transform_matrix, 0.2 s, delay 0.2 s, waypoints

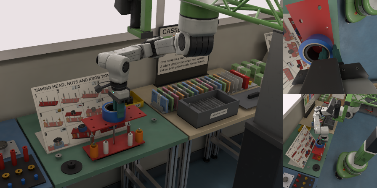R 510 229 202, 0 0 -100, -100 -2 0, 21. Base. Camera -572 830 931, 74 -49 -46, -54 -84 4
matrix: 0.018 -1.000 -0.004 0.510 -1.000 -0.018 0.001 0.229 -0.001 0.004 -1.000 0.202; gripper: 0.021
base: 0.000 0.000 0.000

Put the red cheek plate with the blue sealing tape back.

matrix: 0.018 -1.000 0.003 0.510 -1.000 -0.018 0.000 0.231 0.000 -0.003 -1.000 0.199; gripper: 0.000
